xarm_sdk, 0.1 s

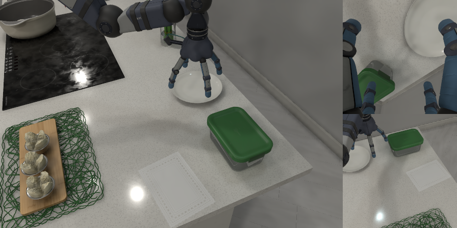R 284 419 1058, 0 0 -100, 0 100 0, 150, tips 0 -86 147, 86 0 147, 0 86 147, -86 0 147. Base. Camera 915 102 1587, -67 24 -70, 37 93 -4
arm.set_servo_cartesian([284.1, 419.2, 1057.5, 180.0, 0.0, -180.0])
arm.set_gripper_position(850)
arm.move_thumb(0.0, -85.8, 146.7)
arm.move_index(85.6, -0.1, 146.7)
arm.move_middle(0.0, 85.6, 146.7)
arm.move_ring(-85.6, -0.1, 146.8)
base.move(0.0, 0.0, 0.0)

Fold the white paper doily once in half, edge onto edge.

arm.set_servo_cartesian([284.5, 419.1, 1057.5, 180.0, 0.0, -180.0])
base.move(13.3, 8.3, -3.4)
